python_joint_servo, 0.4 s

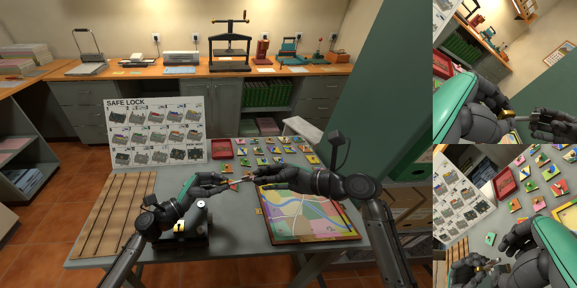R joints -1 15 6 124 57 -76 65, 437 -115 1016, 4 96 -29, 86 -18 -48, 28, tips 15 25 124, 21 68 125, 4 68 125, -12 69 121, -28 71 109. L joints -3 13 -18 103 106 -31 -7, 441 -22 981, 3 -100 3, -99 -3 -11, 3, tips 15 -38 124, 20 -57 125, 4 -55 125, -12 -52 121, -28 -53 109. Torso joints 328. Base. Head 0 36. Camera 109 0 1396, 78 0 -63, 0 -100 0
right.servo_j([-0.015, 0.257, 0.099, 2.169, 0.988, -1.322, 1.133])
right.gripper.move(0.028)
right.move_thumb(0.015, 0.025, 0.124)
right.move_index(0.021, 0.068, 0.125)
right.move_middle(0.004, 0.068, 0.125)
right.move_ring(-0.012, 0.069, 0.121)
right.move_little(-0.028, 0.071, 0.109)
left.servo_j([-0.055, 0.224, -0.316, 1.792, 1.845, -0.543, -0.126])
left.gripper.move(0.003)
left.move_thumb(0.015, -0.038, 0.124)
left.move_index(0.020, -0.057, 0.125)
left.move_middle(0.004, -0.055, 0.125)
left.move_ring(-0.012, -0.052, 0.121)
left.move_little(-0.028, -0.053, 0.109)
torso.move(0.328)
base.move(0.000, 0.000, 0.000)
head.move(0.000, 0.628)

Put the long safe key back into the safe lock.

right.servo_j([-0.070, 0.373, 0.269, 2.234, 1.084, -1.425, 1.089])
right.gripper.move(0.038)
right.move_thumb(0.015, 0.022, 0.124)
right.move_index(0.021, 0.072, 0.125)
right.move_middle(0.004, 0.072, 0.125)
right.move_ring(-0.012, 0.073, 0.122)
right.move_little(-0.027, 0.075, 0.109)
left.gripper.move(0.000)
left.move_thumb(0.014, -0.054, 0.118)
left.move_index(0.020, -0.048, 0.122)
left.move_middle(0.004, -0.049, 0.123)
left.move_ring(-0.012, -0.051, 0.121)
head.move(-0.001, 0.629)
